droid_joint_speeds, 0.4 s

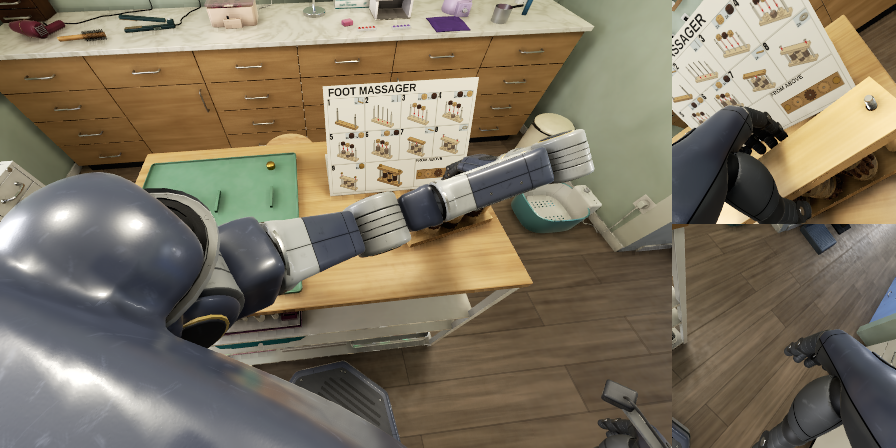R joints 35 -10 0 136 0 -100 0, 276 -330 938, -17 12 -98, 80 -56 -21, 96, tips 15 -12 123, 21 106 124, 4 106 125, -13 107 122, -28 104 102. L joints -21 67 -30 40 -11 -104 83, 624 12 1006, -3 3 -100, -61 -79 0, 70, tips 15 -4 125, 21 -89 125, 4 -89 125, -13 -90 122, -27 -91 109. Torso joints 647. Base. Head 33 56. Camera 93 38 1496, 47 31 -83, 55 -83 0

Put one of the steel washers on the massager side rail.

[0.00, 0.00, 0.00, 0.00, 0.00, 0.00, 0.00, 0.00, 0.000, 0.000, 0.000, 0.000, 0.000, 0.000, 0.000, 0.000, 0.000, 0.000, 0.000, 0.000, 0.000, 0.000, 0.000, 0.00, 0.07, 0.01, 0.04, 0.00, -0.09, -0.06, 0.27, 0.000, 0.000, 0.000, 0.000, 0.000, 0.000, 0.000, 0.000, 0.000, 0.000, 0.000, 0.000, -0.004, -0.003, -0.002, 0.000, 0.000, 0.000, 0.000, 0.00, 0.00]
